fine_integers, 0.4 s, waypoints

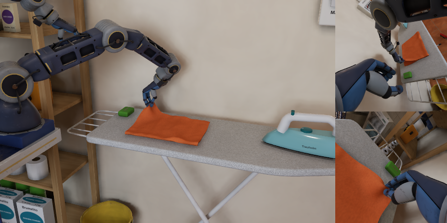R 721 -391 946, 0 -7 -100, 9 99 -7, 0, tips 15 37 102, 18 49 106, 5 46 104, -10 42 103. L 522 -138 1225, 14 1 -99, -54 84 -7, 30, tips 12 -18 104, 18 -60 106, 3 -60 105, -10 -61 102. Camera -602 -962 1465, 88 32 -36, 35 -94 0
72118,-39084,94595,1369,31333,-1176,0,1460,3732,10150,1811,4934,10553,481,4620,10423,-1048,4230,10259,52234,-13763,122471,-8558,28775,-427,2976,1228,-1795,10425,1767,-6037,10551,346,-6025,10484,-1048,-6095,10229

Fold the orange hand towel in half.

70837,-40705,96093,3877,31183,-802,0,1834,6804,8049,1616,2413,9256,421,3556,9893,-1049,4222,10259,53883,-15432,120518,-8727,28772,-481,2984,1211,-1823,10501,1765,-6057,10554,347,-6033,10481,-1050,-6077,10226
